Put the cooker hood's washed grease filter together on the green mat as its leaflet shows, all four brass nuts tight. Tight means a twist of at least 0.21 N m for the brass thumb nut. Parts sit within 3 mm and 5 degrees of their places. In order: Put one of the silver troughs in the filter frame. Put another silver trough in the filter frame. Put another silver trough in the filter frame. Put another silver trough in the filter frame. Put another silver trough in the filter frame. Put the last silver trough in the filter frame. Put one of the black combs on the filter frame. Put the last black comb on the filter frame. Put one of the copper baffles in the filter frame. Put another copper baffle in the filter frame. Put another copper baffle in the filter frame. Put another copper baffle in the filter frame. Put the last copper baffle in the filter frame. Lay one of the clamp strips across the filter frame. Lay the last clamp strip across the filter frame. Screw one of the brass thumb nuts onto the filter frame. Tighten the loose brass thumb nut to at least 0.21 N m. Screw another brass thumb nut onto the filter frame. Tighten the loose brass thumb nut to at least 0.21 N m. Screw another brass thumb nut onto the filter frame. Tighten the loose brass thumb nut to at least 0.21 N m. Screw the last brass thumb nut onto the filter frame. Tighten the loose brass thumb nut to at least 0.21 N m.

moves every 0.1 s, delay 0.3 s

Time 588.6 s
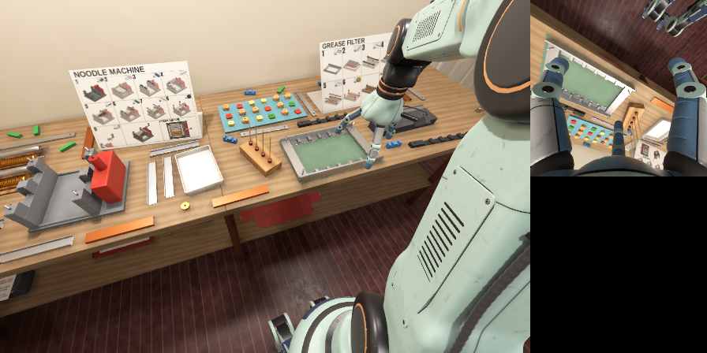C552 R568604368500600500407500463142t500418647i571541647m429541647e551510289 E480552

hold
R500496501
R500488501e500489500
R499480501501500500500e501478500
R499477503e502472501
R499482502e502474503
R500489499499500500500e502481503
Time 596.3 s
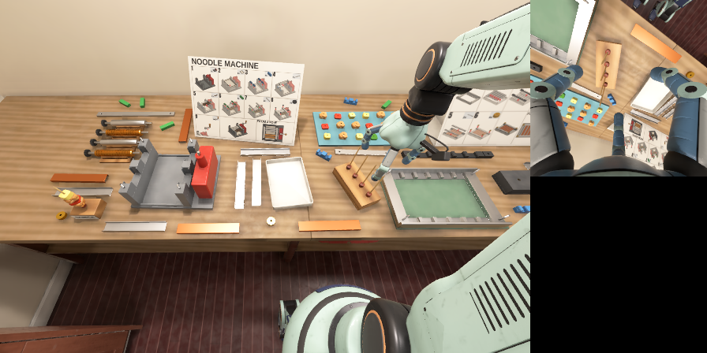C557 R573615343501600500400501497099t500438647i548528647m452528647e558506270 E500557

R440519508t500509500i490494500m510494500
R441518509t500511500i490494500m510494500
R440518509t500512500i489494500m511494500
R441518509500499501500t500512500i489494500m511494500
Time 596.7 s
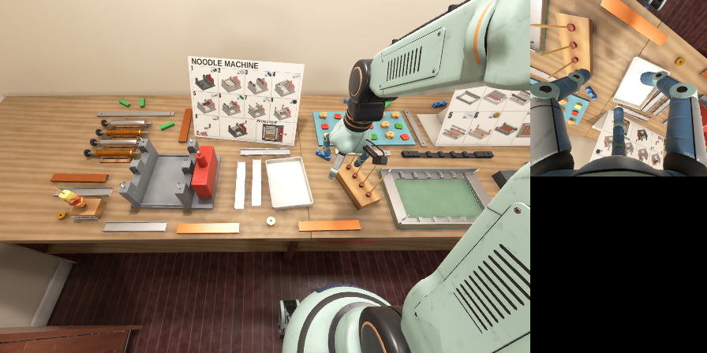C557 R547623346501600500400501498073t500449647i536521647m464521647e552508277 E500557

R440519508t500512500i489494500m511494500
R440519509t500512500i495497500m505497500
R441519509t500512500i495497500m505497500
R440519509t500509500i499499500m501499500
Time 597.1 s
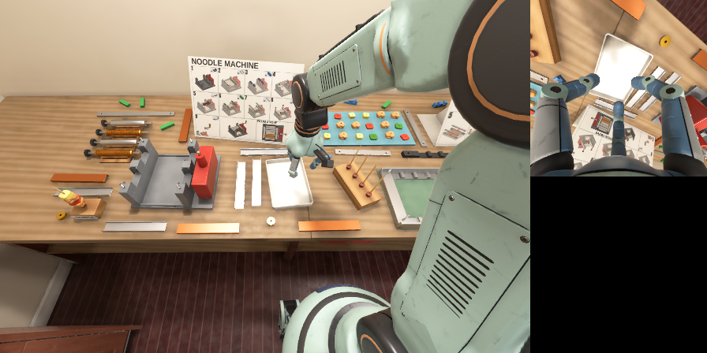C557 R521631349501600500400501497045t500463647i524514647m477514647e543512286 E500557

R440518509t500507497i487492494m513492494
R444517508t500504500i499499500m501499500
R451517507t500509496i489494494m511493494
R468519505t500501501i505503502m495503502
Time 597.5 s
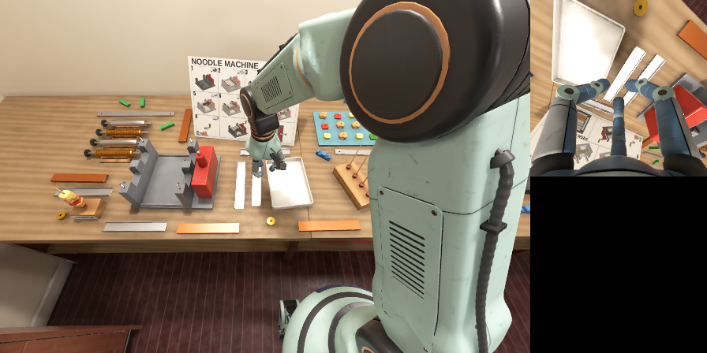C557 R498638351501600500400501497026t500476647i517510647m483510647e529521295 E500557

R485521502
R496514501
hold
hold
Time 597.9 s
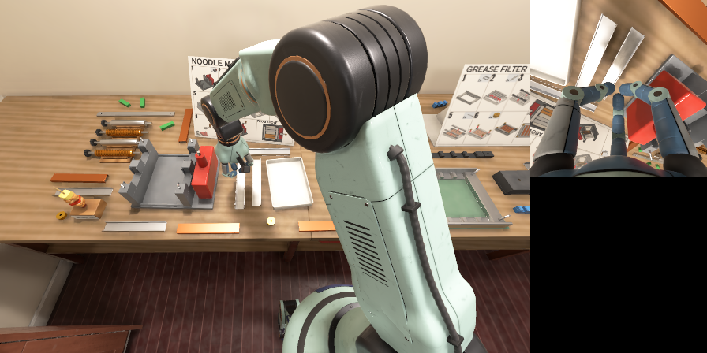C557 R475646354501600500400501496007t500485644i509505643m491505643e517530300 E500557

hold
R498515505
R496530509500499501500
R496536509
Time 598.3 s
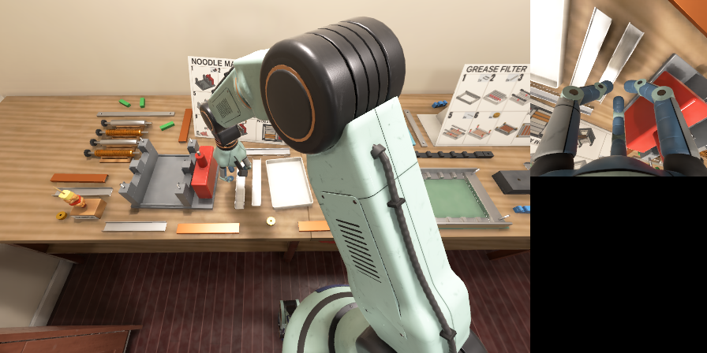C557 R474650354500600500400500497019t500482646i515509646m485509646e516532302 E500557

R497534507
R499528503
R500521501500500500500
R500514500
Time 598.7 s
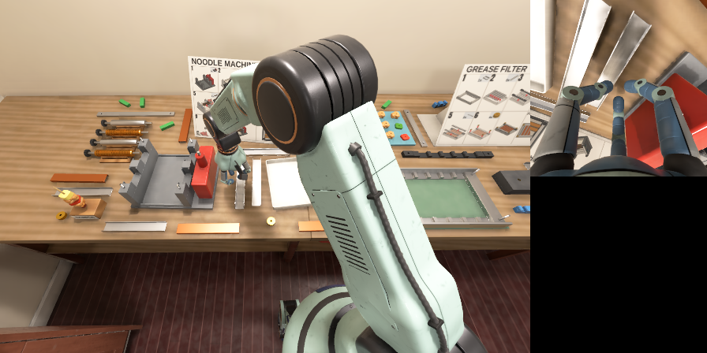C557 R472660356500600500400500496020t500482646i516509646m485509646e513539306 E500557

R500510500
R500507499t500499501
hold
hold
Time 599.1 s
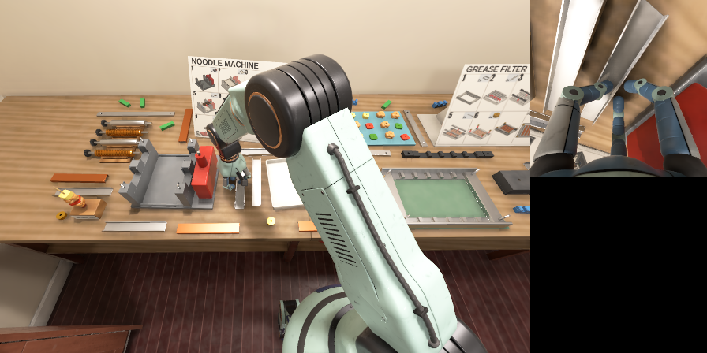C557 R472670358500600500400500496019t500483646i516509646m485509646e510545310 E500557

R499505500t500501502i496498500m504498500
hold
Rt500502501i496498500m504498500
R498505499t500503501i496498500m504498500
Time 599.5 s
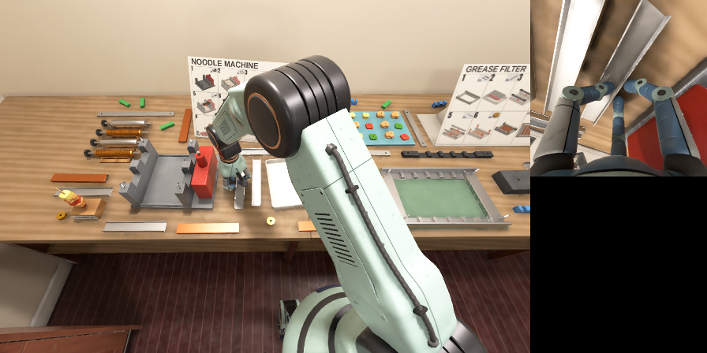C557 R472670358500600500400500496018t500484645i516509646m485509646e510545310 E500557

R498503499t500503501i497498500
R499501500t500503501
R499496500t500511495i485491491m515491491
R500490500t500522486i472484477m528483477
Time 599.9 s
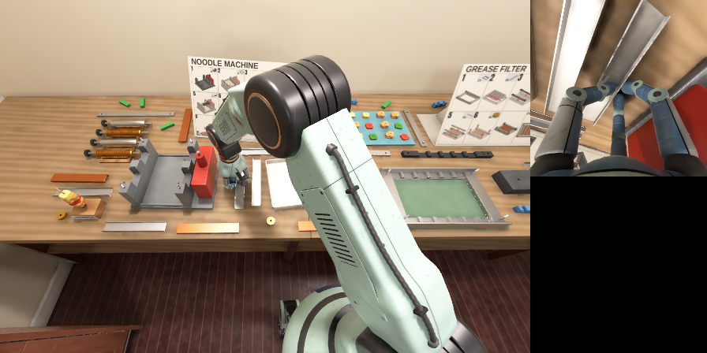C557 R472670358500600500400500496009t500487646i511506647m489506647e510545310 E500557

R500479500t500523484i472483476m528483476
R500471500t500518489i478487483m522487483
R500467500t500515491i481489486m519489486
R500470500t500513492i483490488m517490488
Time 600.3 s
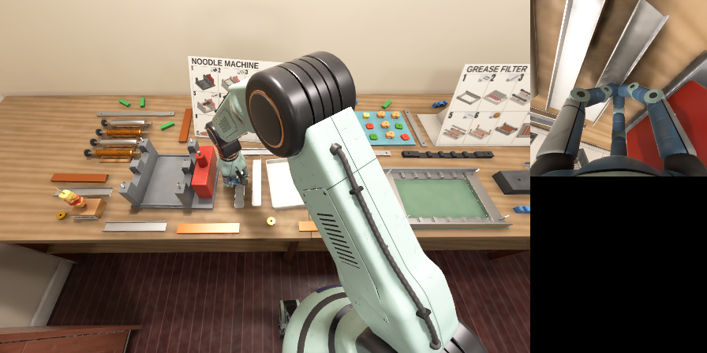C557 R472667357500600500400500496000t500491645i505503644m495503644e511544309 E500557

R500481500t500512493i484490489m516490489
R500493500t500511494i485491490m515491490
Ri486492490m514491490
Rt500511494i487492491m513492491
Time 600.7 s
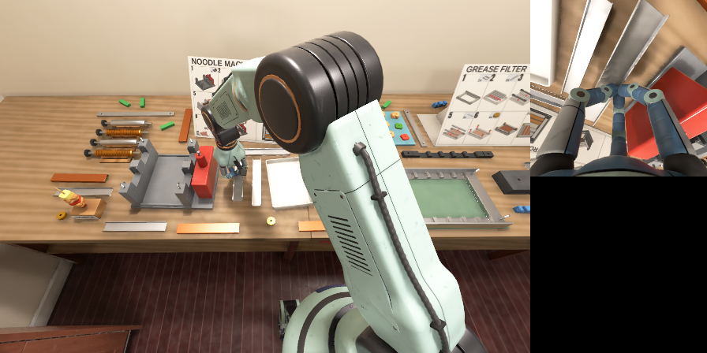C557 R472655358499600500400499496000t500491645i505504644m495504644e514537305 E500557

R502499500500501500500t500509495i488493492m512493492
R512491499500506500500i489494493m511494493
R523480498500513500500t500508495m510494493
R536469496500521500500t500508496i490494494m510494494
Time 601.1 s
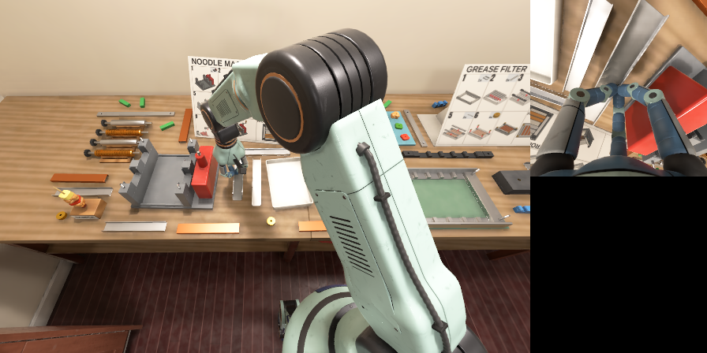C557 R472653357499600500400499496000t500490645i506503644m495503645e514536304 E500557

R545463495499526500500
R548460496499528500500t500510495i489494493m512493493
R549459496499529500500m511494493
R549459496499529500500t500509495
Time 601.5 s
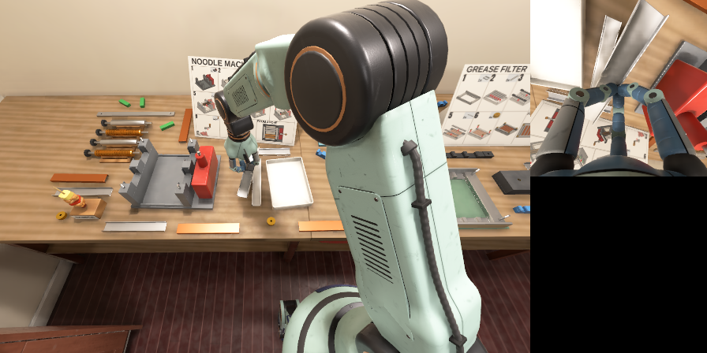C557 R482645357499600500401499515000t500490645i506503645m494503645e522528301 E500557

R550458496499529500500i490495494m510494494
R551459496499529500500t500508496i491495494m509495494
R551461495499528500500i491495495
R553463495499529499500m508495495
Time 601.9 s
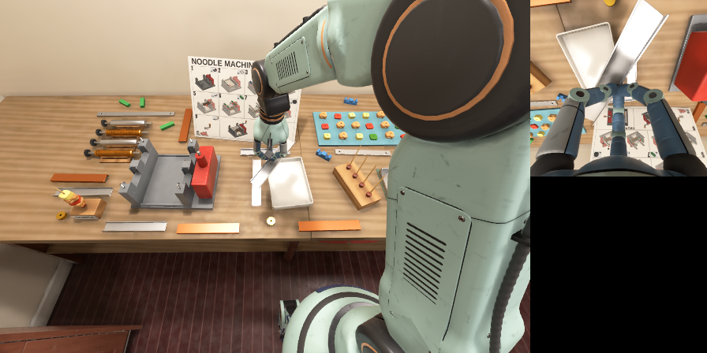C557 R502628356498600500416498554000t500490646i506503645m495503645e536517291 E500557

R555465495499529499500t500507496i492495495
R556469496499529500500
R558472496499529500500i492496495
R559478495498529499500
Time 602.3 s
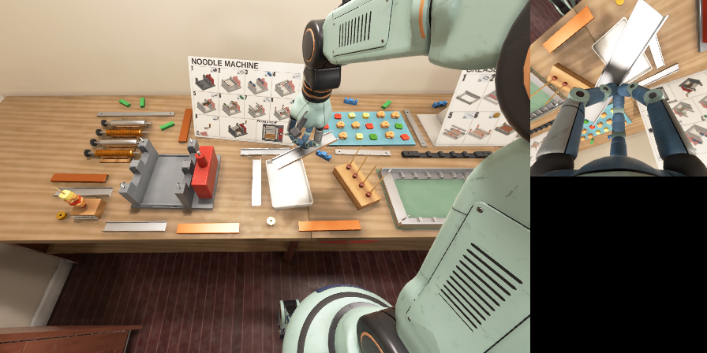C557 R528609354497600500451498587000t500490646i506503645m494503645e547509279 E500557

R561483495498529499500t500508496i491495494m509495494
R563490495499529500500t500509496i490495494
R565497495499529500500m510494494
R564506495499529499500
